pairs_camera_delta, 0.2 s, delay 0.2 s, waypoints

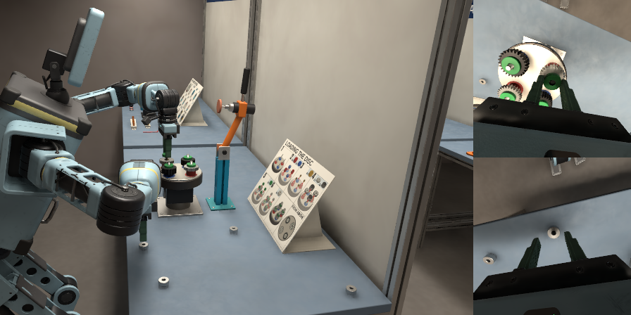R -295 237 1299, -6 95 31, -26 -32 91, 48. L -266 -18 1580, -6 95 32, -36 -32 88, 32. Base. Camera 719, 6 -95 -32

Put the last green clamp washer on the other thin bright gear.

R: position x=+0 y=+0 z=+1 rotation rx=+0.5 ry=-0.5 rz=-0.2 | L: position x=-1 y=+9 z=+3 rotation rx=-0.1 ry=+0.0 rz=+0.0 grip=-32 | base forward=+0 left=+0 turn_left=+0.0
